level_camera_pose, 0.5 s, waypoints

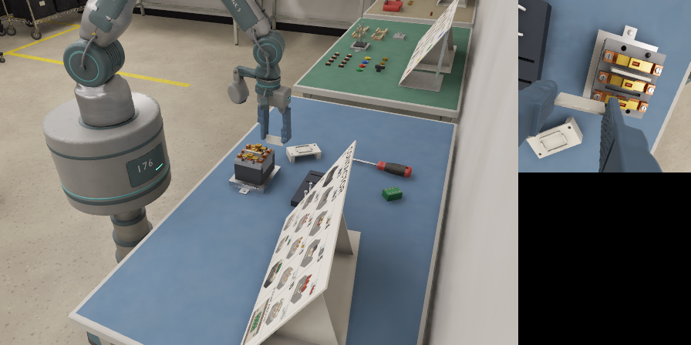R 10 588 1036, -4 100 1, -90 -4 44, 50. Base. Camera 732, -1 57 82, 100 2 0
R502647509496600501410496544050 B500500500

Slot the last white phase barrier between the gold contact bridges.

R490653512495600502410495544041
